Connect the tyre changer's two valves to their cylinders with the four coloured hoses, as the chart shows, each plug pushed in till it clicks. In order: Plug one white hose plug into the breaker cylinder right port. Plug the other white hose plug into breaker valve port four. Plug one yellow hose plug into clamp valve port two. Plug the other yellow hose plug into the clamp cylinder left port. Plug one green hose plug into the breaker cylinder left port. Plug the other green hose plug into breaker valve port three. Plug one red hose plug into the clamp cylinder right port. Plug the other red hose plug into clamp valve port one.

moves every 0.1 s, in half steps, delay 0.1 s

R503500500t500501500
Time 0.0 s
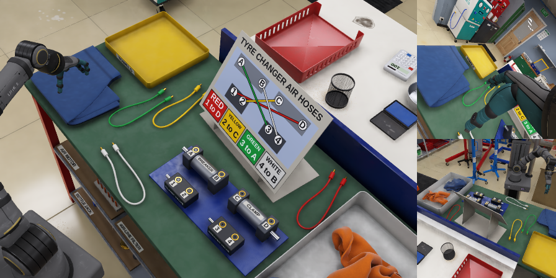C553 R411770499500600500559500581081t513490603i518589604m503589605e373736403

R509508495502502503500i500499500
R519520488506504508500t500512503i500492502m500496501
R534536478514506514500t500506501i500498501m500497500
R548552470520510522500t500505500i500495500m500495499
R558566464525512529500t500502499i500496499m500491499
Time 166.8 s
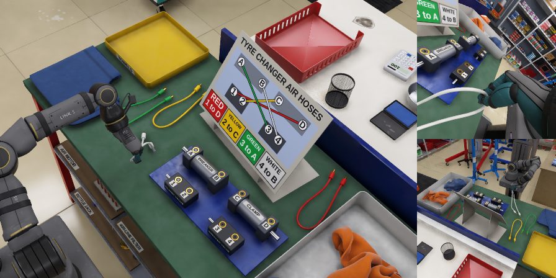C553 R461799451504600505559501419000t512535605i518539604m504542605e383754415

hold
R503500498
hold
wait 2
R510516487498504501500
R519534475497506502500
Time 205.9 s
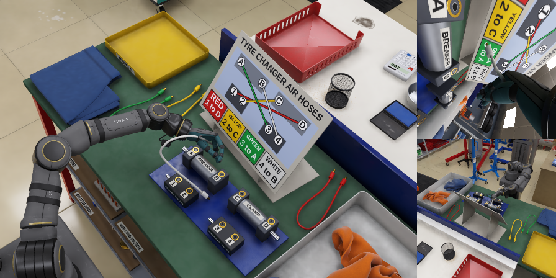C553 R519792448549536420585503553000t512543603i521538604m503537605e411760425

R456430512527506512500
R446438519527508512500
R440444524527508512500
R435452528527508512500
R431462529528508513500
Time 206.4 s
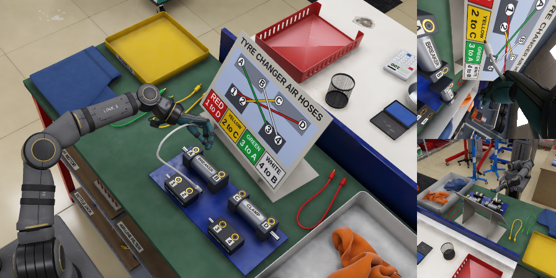C553 R509780451542553426587500550000t512543603i521538604m503537605e407750420

R427474530530508515500
R427482530532508515500
R428490531532508515500e481472476
R428494531532508515500
R429498533531508514500
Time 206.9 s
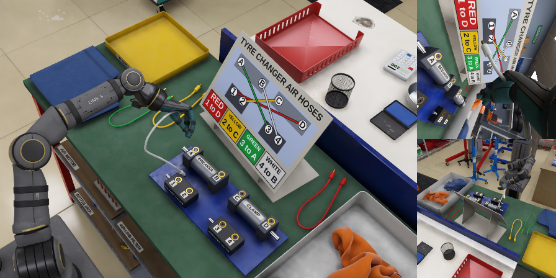C553 R495776457533570437589498545000t512543603i521538604m503537605e403745415

R429500533530508515500
R428502534530508515500
R426506535530508515500
R426508533531508514500
R428510534531508514500
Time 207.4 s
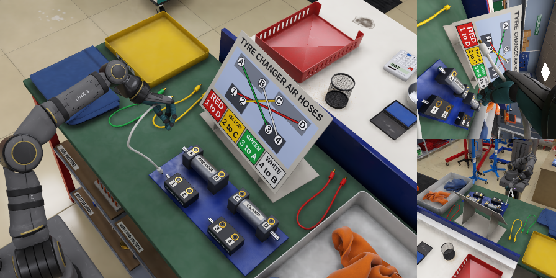C553 R480777465523584451591498540000t512543603i521538604m503537605e398742412

R432512531532508515500
R438514528534508517500
R446518522535508516500
R452524517535508516500
R460540511531508514500
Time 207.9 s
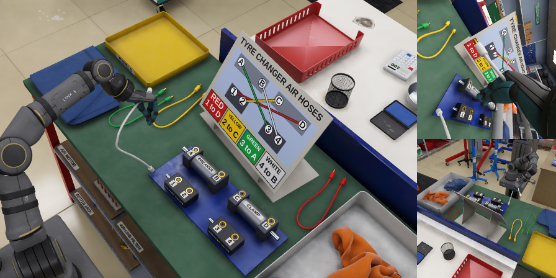C553 R468780471514594468593498536000t512543603i521538604m503537605e394740409

R467558506528506513500e480486475
R474572503524506511500
R483576498520504509500
R490568497516504508500
R498556497512502506500
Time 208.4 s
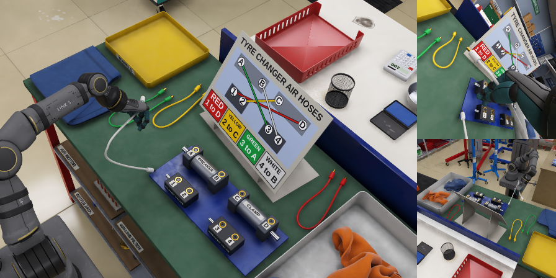C553 R461791473505599486595500531000t512543603i521538604m503537605e390738405

R500536497508502504500
hold
hold
hold
hold
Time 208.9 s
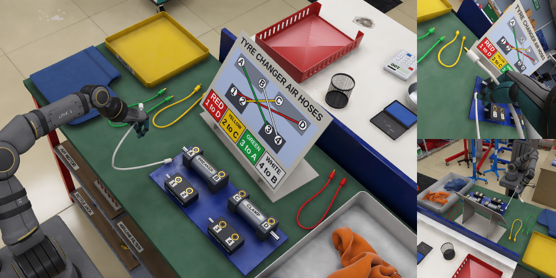C553 R460798473502600491595500530000t512543603i521538604m503537605e389738404

hold
hold
hold
hold
hold
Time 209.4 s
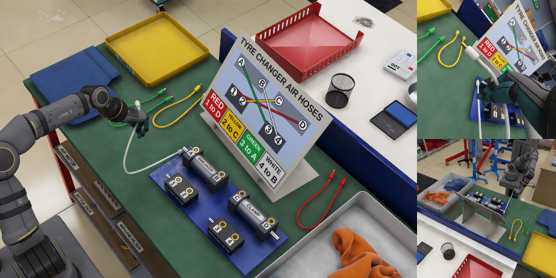C553 R460798473502600491595500530000t512543603i521538604m503537605e389738404

hold
hold
hold
hold
hold
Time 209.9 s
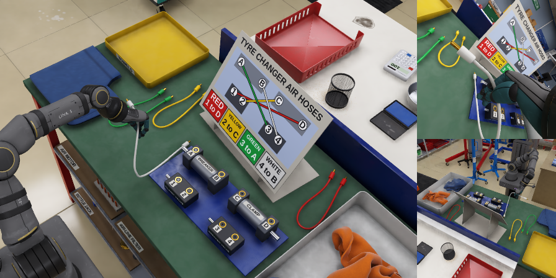C553 R460798473502600491595500530000t512543603i521538604m503537605e389738404

hold
hold
hold
hold
hold
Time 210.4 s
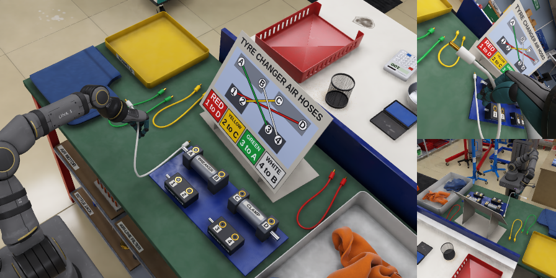C553 R460798473502600491595500530000t512543603i521538604m503537605e389738404

hold
hold
hold
R500488500500496500500
R496478501500490500500
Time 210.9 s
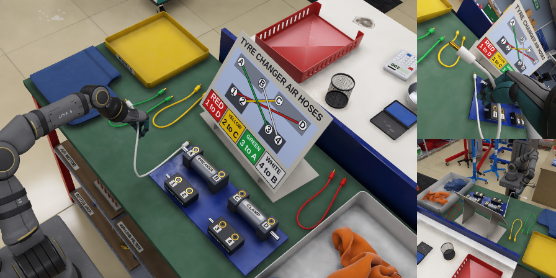C553 R460798473502600491595500530000t512543603i521538604m503537605e389738404

R488460501500480500500
R484446502500474500500
R482436504501468502500
R482436506501466502500
R482440506501464502500
